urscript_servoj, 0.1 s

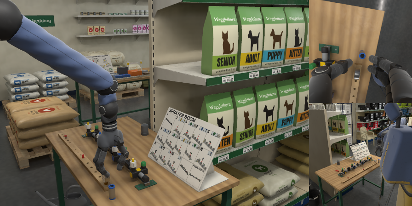R joints 69 129 -107 108 -54 3 -74, 53 -883 990, 0 0 -100, -78 63 0, 43, tips 0 -34 176, 15 32 178, -15 32 178. Torso joints 887. Base. Camera -947 -1317 1584, 93 23 -28, 24 -97 -1
servoj([1.2047, 2.2576, -1.8714, 1.8764, -0.9463, 0.0474, -1.2920])
rq_move(183)
set_thumb([0.000, -0.034, 0.176])
set_index([0.015, 0.032, 0.178])
set_middle([-0.015, 0.032, 0.178])
set_torso([0.887])
set_base([0.000, 0.000, 0.0000])

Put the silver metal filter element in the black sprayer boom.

servoj([1.2538, 2.2456, -1.9425, 1.8555, -0.9216, 0.0216, -1.2508])
set_thumb([0.000, -0.033, 0.176])
set_middle([-0.015, 0.033, 0.178])
set_torso([0.892])
set_base([0.000, 0.000, -0.0003])
